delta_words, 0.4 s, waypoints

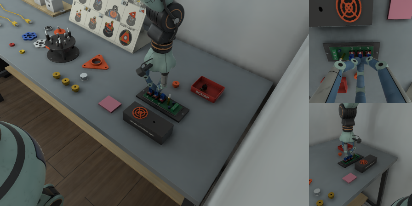R 44 503 551, 1 100 1, -37 -1 93, 1, tips 0 -8 147, 8 5 147, -7 4 148. Base. Camera 565, 5 73 69, 100 -7 0

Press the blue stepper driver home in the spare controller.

R down 8 away 1 close 1t500506497i493496496m508496496 B500500500
